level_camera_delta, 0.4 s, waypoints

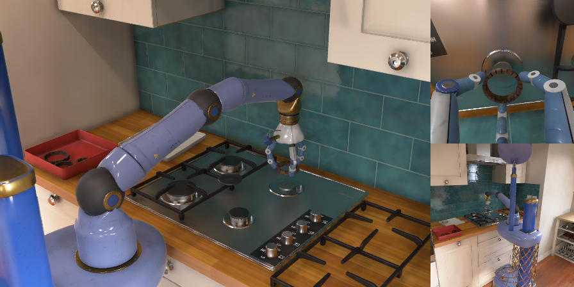R 200 806 1554, 0 100 0, -16 0 99, 64, tips 0 -40 146, 35 20 146, -34 19 146. Base. Camera 882, -1 42 91, 100 3 0

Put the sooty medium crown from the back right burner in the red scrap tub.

R500500500500500500485t500508498i489494498m509494498 B500519500
